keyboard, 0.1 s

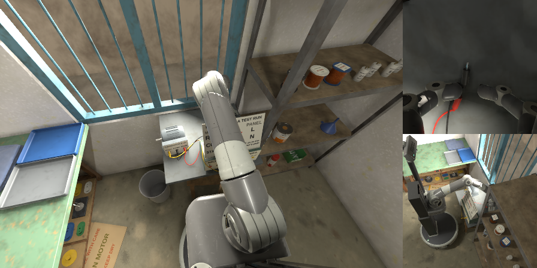R 122 844 741, 4 100 -2, 99 -5 -10, 23, tips 0 -24 158, 30 125 157, 0 22 160, -30 125 157. Base. Camera 870, 0 81 58, 100 0 0

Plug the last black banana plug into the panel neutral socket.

-
